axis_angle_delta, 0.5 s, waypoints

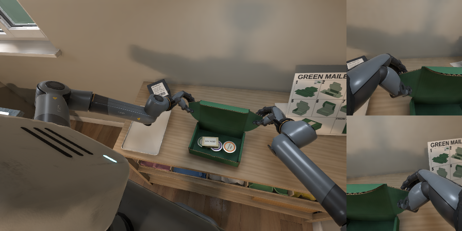R 614 -163 953, 7 63 -78, 99 -16 -4, 29, tips 16 24 124, 26 69 125, 6 70 125, -13 40 66. L 578 137 952, 20 -59 -78, -93 -37 4, 36, tips 16 -19 124, 26 -72 125, 6 -72 125, -13 -40 67. Base. Camera 112 -113 1649, 45 36 -82, 44 -89 -15

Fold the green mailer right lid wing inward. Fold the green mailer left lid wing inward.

right position: -0.1 0.1 -0.1; rotation: -0.04 -0.83 -0.56 0.2; gripper: 2.9; thumb: 0.0 0.0 0.0; index: 0.0 0.0 0.0; middle: 0.0 0.0 0.0; ring: 0.0 0.0 0.0
left position: 0.0 0.0 0.0; rotation: 0.14 -0.89 0.44 0.2; gripper: 2.8; thumb: 0.0 -0.5 0.0; index: 0.0 0.3 0.0; middle: 0.0 0.4 -0.1; ring: 0.0 0.0 0.0
base: 0.0 0.0 0.0
